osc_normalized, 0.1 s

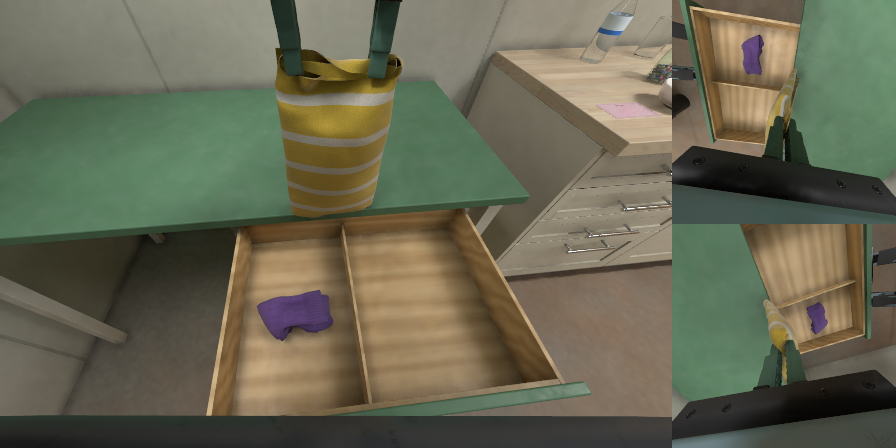R 559 -49 1128, -1 7 -100, -100 0 1, 8. L 562 53 1130, 0 -7 -100, 100 2 0, 5. Base. Head 0 51. Camera 209 1 1246, 63 0 -78, 0 -100 0

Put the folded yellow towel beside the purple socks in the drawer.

[0.000, 0.000, 0.000, 0.000, 0.000, 0.000, 0.88, 0.000, 0.000, 0.000, 0.000, 0.000, 0.000, 0.88, -0.037, -0.106, 0.012, 0.000, 0.000]
